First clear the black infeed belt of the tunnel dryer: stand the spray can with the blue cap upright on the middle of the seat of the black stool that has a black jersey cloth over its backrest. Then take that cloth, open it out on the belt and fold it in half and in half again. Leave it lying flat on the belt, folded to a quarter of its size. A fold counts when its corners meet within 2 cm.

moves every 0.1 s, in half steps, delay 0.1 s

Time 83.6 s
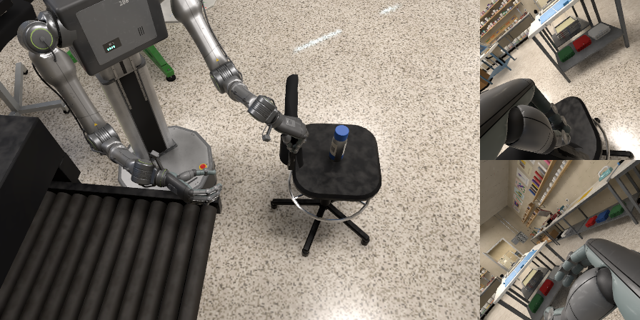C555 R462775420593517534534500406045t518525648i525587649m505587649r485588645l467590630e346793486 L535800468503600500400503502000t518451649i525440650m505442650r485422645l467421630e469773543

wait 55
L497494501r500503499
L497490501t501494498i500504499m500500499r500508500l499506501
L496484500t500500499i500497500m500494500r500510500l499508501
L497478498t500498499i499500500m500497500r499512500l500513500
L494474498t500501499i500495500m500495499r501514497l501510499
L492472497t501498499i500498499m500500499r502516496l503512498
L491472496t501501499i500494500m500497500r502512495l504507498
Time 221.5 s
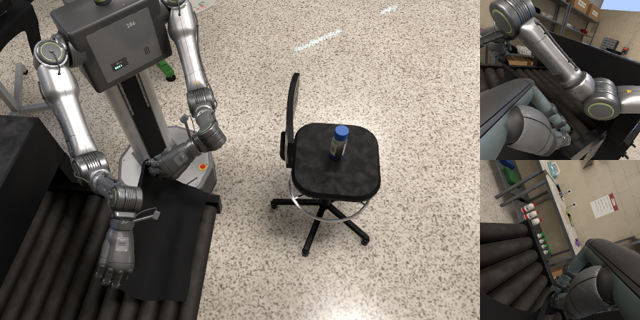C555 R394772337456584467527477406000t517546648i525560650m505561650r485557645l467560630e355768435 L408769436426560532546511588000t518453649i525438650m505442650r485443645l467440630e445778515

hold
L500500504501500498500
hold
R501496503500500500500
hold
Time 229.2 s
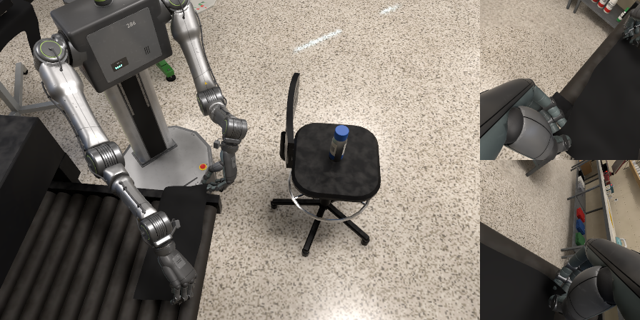C555 R431810338470586460584505446008t518543648i525569649m505569649r485569645l467571630e370759437 L451807436421560488448445565009t517457648i525429649m505431649r485431645l468429630e452796534

Rt500497500i500502500m500503500r500503500l501503500 Lt500503500i500499500m500497500r500497500l500497500
hold
hold
Rt500499500i500501500m500501500r500501500l500501500 Lt501502500i500499500m500499500r500498500l500498500
R500494504t500497500i500503500m500503500r500503500l500503500 L502496504t501503500i500497500m500497500r500497500l500497500
R501492506t500499500i500502500m500501500r500502500l500502500 L504494505t500502500i500498500m500499500r500498500l499498500
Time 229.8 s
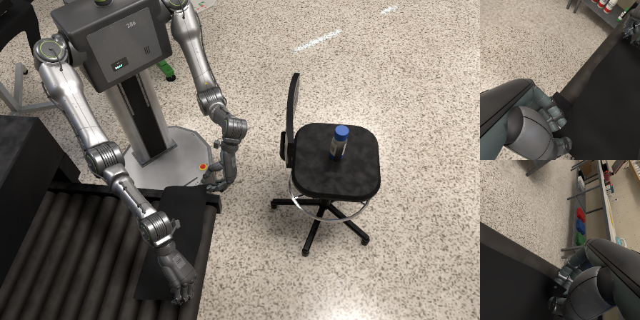C555 R431810338470586460584505446014t518540648i525571649m505572649r485572645l468574630e370759437 L451807436421560488448445565014t517460648i525429649m505428649r485428645l468426630e452796534

R504486505t500496500i500504500m500504500r500504500l500504500 L511490505t500504500i500496500m500496500r500496500l499496500
R507480504t500498500i500501500m500501500r500501500l500501500 L517484504t500502500i500498500m500498500r500498500l500498500
R512470503t500495500i500504500m500504500r500504500l500504500 L524476503t500504500i500496500m500495500r500496500l500496500
R515460503t500499500i500501500m500501500r500501500l500501500 L532470506t500501500i500499500m500499500r500499500l500499500
R517448504t500496500i500504500m500504500r500504500l500504500 L537458509t500504500i500496500m500496500r500496500l500496500
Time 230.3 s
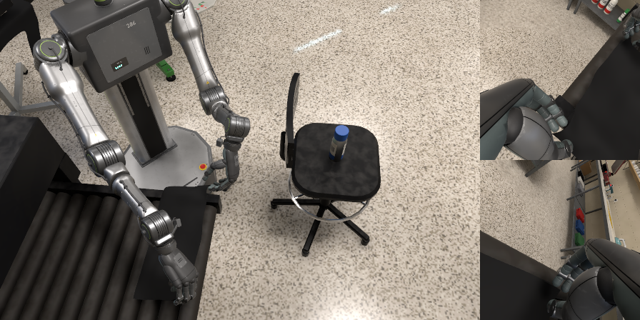C555 R432807338470586460584504446022t518536648i525575649m505575649r485576645l468578630e371757437 L453805437421560488448445565023t518464648i525424649m505424649r485423645l467421630e454795534

R518436505t500499500i500501500m500501500r500501500l500501500 L541446514t500502500i500498500m500499500r500498500l500499500
R517424504t500496500i500505500m500504500r500505500l500505500 L538432522t500505500i500495500m500496500r500496500l500496500
R511418505t500496500i500505500m500505500r500505500l500505500 L532426528t500504500i500496500m500496500r500496500l500496500
R507422504i500504500m500504500 L522430528500500500500
R501436506 L513444528
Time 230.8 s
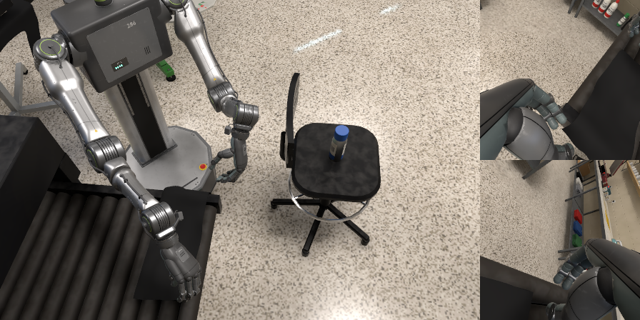C555 R437792337470586460584504446034t517530648i525582649m505582649r485583645l468585630e374749436 L462791440421561488448445565034t517470648i525418649m505418649r485417645l467415630e464790533

R501460506 L505464518
hold
hold
R497496505
hold
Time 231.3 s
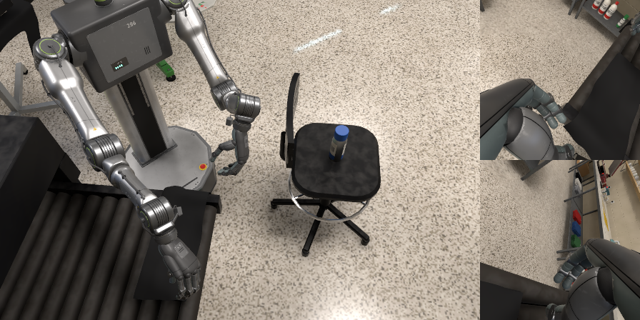C555 R437786337470586460584505446036t517529648i525583649m504583649r485584645l468586630e375745435 L463786443421561488448445565036t517471648i525417649m505417649r485417645l467415630e468788534

hold
R498480503498502499500 L492496502496506500500
R499462502 L486494500488512500500t500501500l500499500
R501432498498502499500 L474490500479520499500
R501410498498504499500 L467486500473526497500i500499500m500499500r500499500
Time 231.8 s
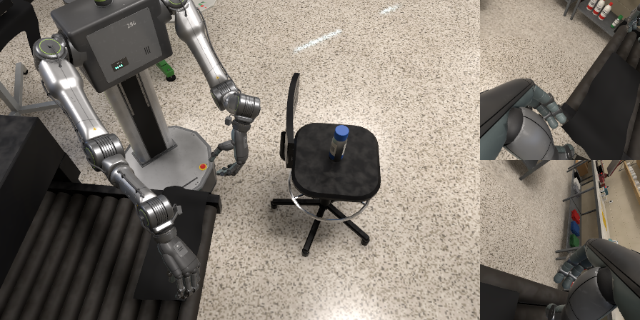C555 R437782337470586459584504446036t517529648i525583649m504583649r485584645l468586630e375745435 L462785443421560489451447569036t517471648i525417649m505417649r485417645l467414630e468788534

R500394500 L461484501469530497500
R499388502498504499500 L461482501468530498500t501501500l500499500
R498390503498504499500 L463482502465530499500
R498392506498506499500 L465480503465528499500t500501500i500499500m500499500r500499500
R497390508 L465480503463526498500
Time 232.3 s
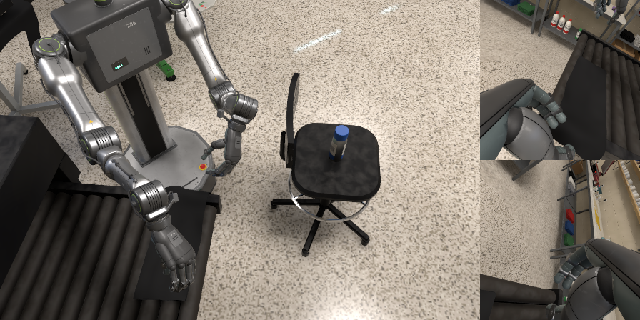C555 R438760336469586459582502443036t517529648i525583649m504583649r485584645l468586630e377733433 L454782442420560493467467589038t518472648i525416649m505416649r485416645l467413630e465791535

R495388508497504501500 L465478503463524498500t500501500l500499500
R492390512498504499500 L465478506463524498500
R491392513497506498500 L467476507463524498500i500499500m500499500
R489392517 L470474507463522498500
R488392519498504499500 L471474508463520498500t500501500r500499500l500499500
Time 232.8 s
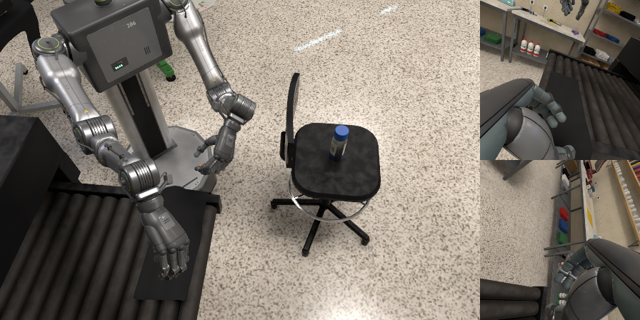C555 R437737337469586459580501440036t517529648i525583649m504583649r485584645l468586630e378718432 L446777443420560492485494599040t518473648i525415649m505415649r485415645l468412630e462795538

R487392520498504499500 L471474508463518498500
R486392522499506497500 L473472509462516497500t500501500
R484394525499506497500 L473470509462514497500
R484394528499506497500 L475470510462514497500t500501500i500499500m500499500r500499500l500499500
R483396530 L476470511462512497500
